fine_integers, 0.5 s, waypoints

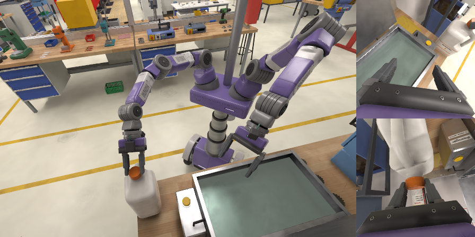R 760 -77 272, 60 44 -67, -59 81 0, 46. L 574 232 322, 60 -16 -78, -26 -97 0, 94. Camera 903 242 826, -58 -41 -70, -53 85 -6
76050,-7750,27177,-7192,22148,3195,4629,57440,23190,32158,28681,-3775,9977,9356

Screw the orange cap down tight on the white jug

76099,-7563,26673,-1512,23087,656,3662,57535,23224,32100,28682,-3773,9960,9355
